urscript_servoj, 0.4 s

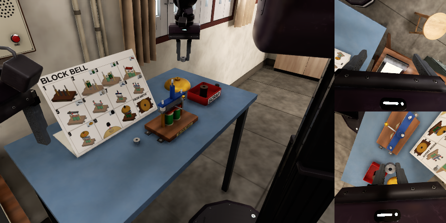R joints 107 56 -117 129 -75 -1 -123, 357 -211 1100, -1 -1 -100, 97 24 -1, 24. L joints -32 125 11 100 -60 24 120, 451 441 1158, 0 0 -100, 0 100 0, 110. Torso joints 919. Base. Camera 180 572 1382, 25 -79 -56, -96 -29 0
servoj([1.8603, 0.9785, -2.0402, 2.2534, -1.3006, -0.0157, -2.1483]) # right
rq_move(200) # right
servoj([-0.5531, 2.1760, 0.2003, 1.7431, -1.0489, 0.4250, 2.0909]) # left
rq_move(0) # left
set_torso([0.919])
set_base([0.000, 0.000, 0.0000])

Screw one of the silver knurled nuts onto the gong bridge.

servoj([1.6497, 0.8572, -2.1435, 2.1207, -1.0943, -0.2189, -2.5817]) # right
rq_move(219) # right
servoj([-0.5501, 2.1742, 0.1989, 1.7452, -1.0499, 0.4242, 2.0905]) # left
set_base([0.000, 0.000, 0.0002])
